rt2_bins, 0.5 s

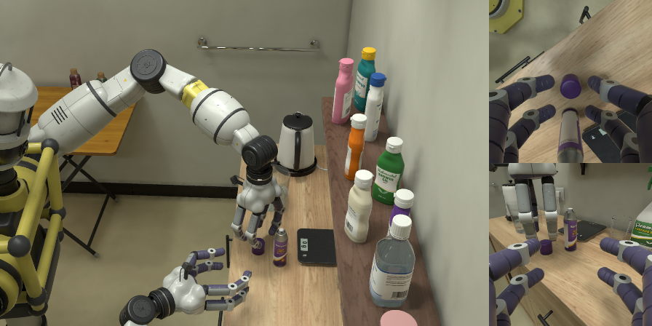R 675 -24 106, 81 56 -18, 57 -82 0, 101, tips 29 -63 234, 29 63 234, -29 63 234, -29 -63 234. L 783 162 86, 0 0 -100, 69 72 0, 55, tips 29 41 234, 29 -40 234, -29 -40 234, -29 39 234. Camera 603 -1270 1439, 8 80 -59, 100 -9 0

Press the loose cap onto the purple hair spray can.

0 128 128 128 128 128 128 128 128 128 128 128 128 128 128 128 128 128 128 128 129 128 89 128 128 128 206 128 122 127 128 136 126 128 136 126 128 119 126
